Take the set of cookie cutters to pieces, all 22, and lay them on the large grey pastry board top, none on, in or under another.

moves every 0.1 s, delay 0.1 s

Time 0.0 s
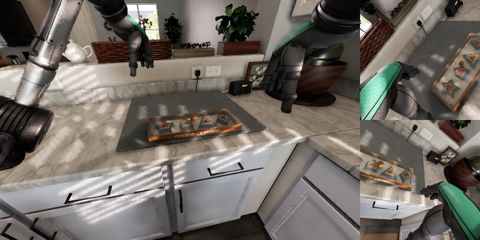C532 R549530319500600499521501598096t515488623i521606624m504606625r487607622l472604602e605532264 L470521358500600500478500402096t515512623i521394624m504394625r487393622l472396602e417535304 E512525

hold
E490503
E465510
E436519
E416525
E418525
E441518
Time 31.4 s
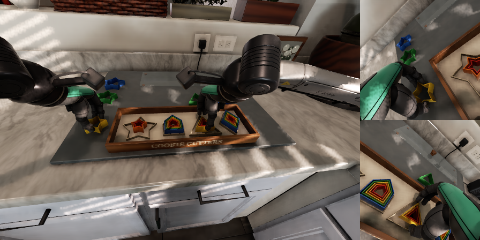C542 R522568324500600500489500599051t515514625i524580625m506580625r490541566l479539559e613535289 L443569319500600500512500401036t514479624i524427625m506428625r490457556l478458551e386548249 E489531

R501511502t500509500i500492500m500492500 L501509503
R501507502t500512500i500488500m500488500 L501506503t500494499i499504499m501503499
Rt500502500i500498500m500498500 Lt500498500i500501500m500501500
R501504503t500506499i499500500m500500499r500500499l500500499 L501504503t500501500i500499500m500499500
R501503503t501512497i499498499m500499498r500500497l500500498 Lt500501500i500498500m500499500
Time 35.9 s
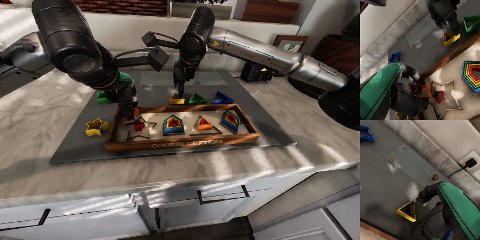C542 R504561354499600500488499599050t515515625i524579626m506579625r490541564l478540556e592532304 L465559323500600500511500401025t515473624i524433625m506433624r490460559l479460553e400545270 E489531

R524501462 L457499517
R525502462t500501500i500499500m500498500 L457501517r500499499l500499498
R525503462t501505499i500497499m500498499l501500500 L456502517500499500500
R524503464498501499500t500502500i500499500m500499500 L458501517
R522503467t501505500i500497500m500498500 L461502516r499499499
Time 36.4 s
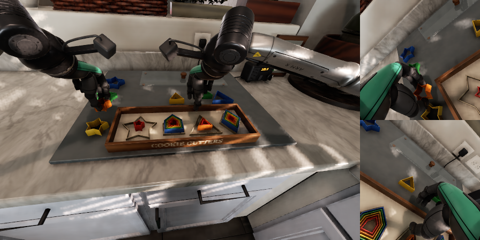C542 R516560333500600501488499599039t515520624i524574625m506574625r490541566l479539559e607532295 L442559330500600500512500401025t515473624i524433625m506433624r491459557l478459551e391545258 E489531

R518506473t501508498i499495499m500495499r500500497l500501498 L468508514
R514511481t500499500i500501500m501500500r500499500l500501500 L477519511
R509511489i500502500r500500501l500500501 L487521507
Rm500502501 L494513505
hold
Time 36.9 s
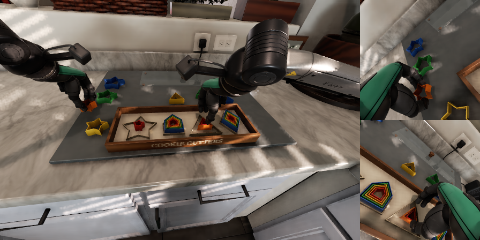C542 R522563324500600500489500599038t515521624i524574625m507574625r490540566l479539560e613533289 L432565334500600500512500401025t515473624i524433625m506433624r490458556l478459551e388547252 E489531

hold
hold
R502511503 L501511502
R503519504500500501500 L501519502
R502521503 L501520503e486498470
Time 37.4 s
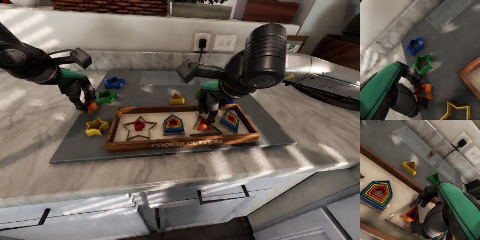C542 R522565324501600500489500599039t515520624i524574625m506574625r490541566l479539560e613533289 L432567334500600500512500401025t515473624i524433625m506433624r490458556l478459551e388547252 E489531

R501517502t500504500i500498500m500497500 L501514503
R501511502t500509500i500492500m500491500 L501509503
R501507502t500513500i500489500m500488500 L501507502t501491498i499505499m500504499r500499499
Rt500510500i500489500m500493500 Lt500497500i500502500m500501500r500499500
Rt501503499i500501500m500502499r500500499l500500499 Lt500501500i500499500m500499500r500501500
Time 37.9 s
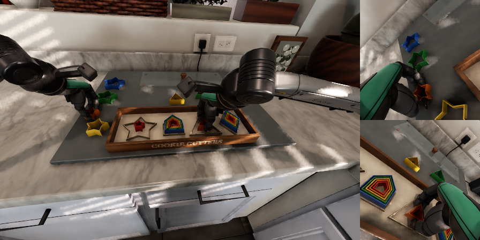C542 R522570324500600500489500599025t515526625i524567626m506565626r490541566l479539560e614536288 L432572334500600500512500401025t515473624i524433625m506433625r490458556l478459551e387549251 E489531

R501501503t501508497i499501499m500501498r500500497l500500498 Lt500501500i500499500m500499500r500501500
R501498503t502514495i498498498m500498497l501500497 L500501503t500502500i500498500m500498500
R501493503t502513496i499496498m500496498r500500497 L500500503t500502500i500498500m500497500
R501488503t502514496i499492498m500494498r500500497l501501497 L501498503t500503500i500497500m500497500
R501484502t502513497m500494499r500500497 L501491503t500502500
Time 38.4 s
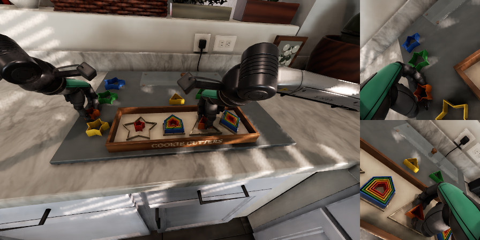C542 R522568324500600500489500599025t515528624i524569625m506567624r490540563l479539557e614535288 L432572334500600500512500401031t515476624i524431625m506430625r490459556l478459551e387549250 E489531

R500483504t501510498i499493499r500500497l500500498 L502482503t500502500i500498500r500501504l500501503
R498487512t501508499i499494499m500496500r500500497l500500498 L509476500m500499500
R495492523l500500498 L518475497i499499500r500501507l501502506
R491496539i499495499r500501497l500501498e469489527 L530484494t501501500m500499500l500500504
R487498551t500509498l500501498 L540493491t501498500i500503500m500502500r500500505l501501505
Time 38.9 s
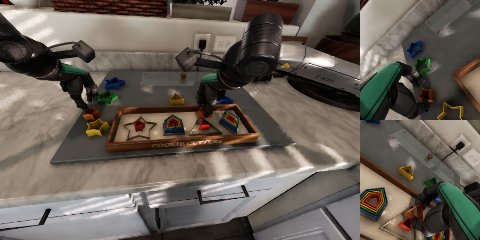C542 R520561333500600500489500599024t516528624i524568625m506566625r490540558l479540553e610533292 L438561332500600501512501401035t515478624i524428625m506428625r490460563l479461556e390546256 E489531

R485499558t500511497i499494498m500496498 L545500489t500496500i500504500m500504500r500500503
R485501558500499500500t500512496i499493498r500501499l500501499 L545501488i500504500
R485502558t501513496m500495498l500501499 L545501488t500498500i500501500m500501500
R485502557r499501499 L545501488t501494499i500503499m500502499r500500498l500500499e500497502
R486502554r499501499 L542502490t500501500i500501500m500500501r500500501l500500501
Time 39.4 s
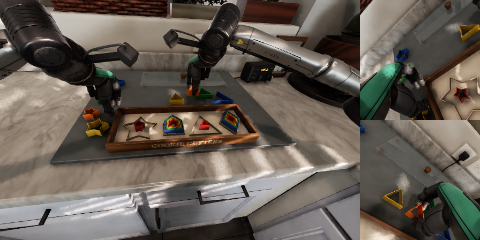C542 R512560361500600499488501599024t515529624i524568625m506566625r490542557l478542551e595532302 L460560324500600500512501401027t515474624i524432625m506431625r490460566l479461559e398545267 E489531

R488504549i498493498 L538503491t500496500i500503500m500502500r500500499l500500499
R491513538 L529506493t500502501i500499501m500501501r500500501l500500501
R494522527 L520509496t500497500i500501500m500502500
R497519514 L511508499t500502500i500499500m501500500
R499509507 Lm500499500
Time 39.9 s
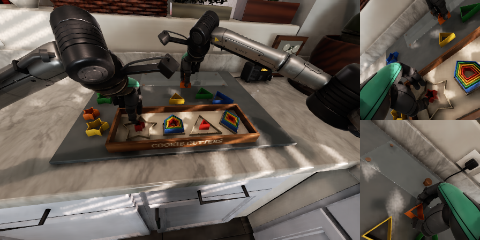C542 R508566377500600499488501599024t515529624i524568625m506566625r490542556l478542551e584534307 L473562320499600500512500401023t515472624i524434625m506433625r490460566l479461559e405546274 E489531

Rt501510498i499494499m501496499 Lm500499500
Rt501508498i499495499m501497499
R500504501 L501503503500501499500
R500511502 L502510503500503499500
R500519502 L502517502499504499500
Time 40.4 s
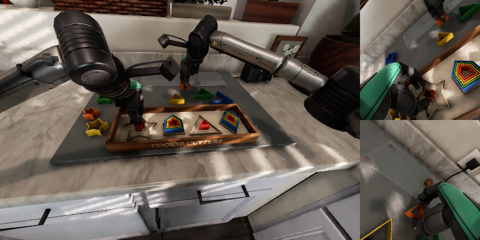C542 R508566377500600500488500599024t515528624i524568625m506566625r490542556l478542551e585534307 L473563320500600500511500401026t515474624i524433625m506432625r490460566l479461560e405546274 E489531

R500519502 L502519501499503500500
R500514502 L501516502t500498500i500502500m500503500
R501509502 L501510503t500496500i500504500m500505500
R501507502t500506498i499496499m500498499 L501505503i500504500m500505500
Rt500502500i500499500m500499500 Lt500496500i500505500m500505500
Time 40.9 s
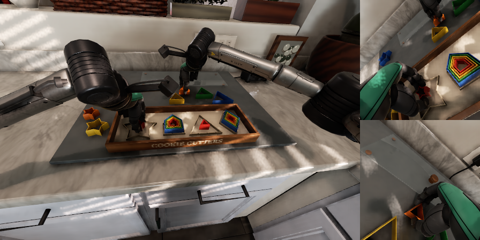C542 R508573377500600500488500599024t515528624i524568625m506566625r490542556l478542551e585537307 L473570320500600500508500400020t515471624i524436625m506437625r490460566l479461560e404550272 E489531

R500502502t500499500i500501500m500501500 Lt500497500i500505500m500505500
Rt500499500i500502500 L501499502t500502500i500503500m500505500
R500501502t500498500i500502500m500502500 L501497502t500499500i500501500m500501500
R500500502t500498500i500503500m500503500 L501492503t501493498i499502499m500502498r500500499l500500499
R500498501t500496500i500504500m500505500 L502487503t501487497i499504499m500502498r500500497l501500497
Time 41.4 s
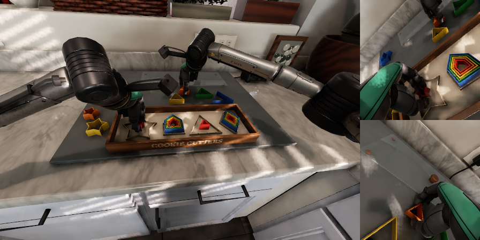C542 R508573377500600500488500599030t515525624i524571625m506568625r490542556l478542551e585537307 L473568319500600500508500400016t515471624i524439626m506440626r490460566l478461559e404549272 E489531

R500490501t500497500 L502484503t501489497m500503498
R501483500t500497500i499501500r500498502l500499501 L500483503i499505498m500505498r500500497l501499497
R503477492i499499500m500501500r500498506l501498505 L496486506i499506498r500500497l501499497
R506476480r500500505l500499504 L490490511t500491498
R511483464t500499500i500499500r500500503l500499503 L482495516500499499500r500500497l500500498e471496473
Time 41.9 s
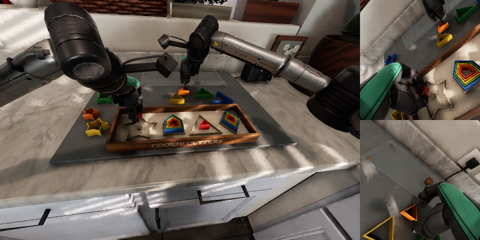C542 R509564374500600500488500599036t515522624i523573625m506572625r490540560l478540554e586534307 L472561320500600500508500400014t515469624i524439625m507440625r490460562l479460555e405546273 E489531

R514493452t500502500i500498500m500498500r500500505l501499505 L475497520
R516500446t500504500i500495500m500496500r500499505 L471499523500498500500t501490497r500499497l500500498
R516502445m500496500 L471500524
R516504445t500502500i500499500m500499500 L471502524500498500500t501488497m499506498r500499498l500499498
R516504445t500507499i500497499m500497499r500500498l500500499 L471502523i499506498r500499498
